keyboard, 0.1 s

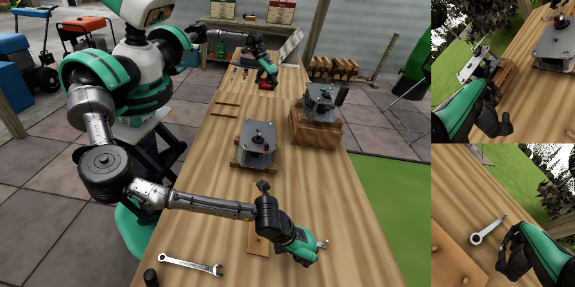R 227 573 269, 0 100 0, 100 0 4, 7, tips 17 31 106, 18 62 108, 6 44 67, -10 41 60, -21 40 54. L 258 424 979, 0 100 0, -76 0 65, 21, tips 17 -22 107, 17 -72 108, 6 -44 74, -10 -40 66, -22 -39 59. Base. Camera 1447, 3 62 78, 100 -5 0

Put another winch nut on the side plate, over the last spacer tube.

R> r2 w2 x3 L> x1
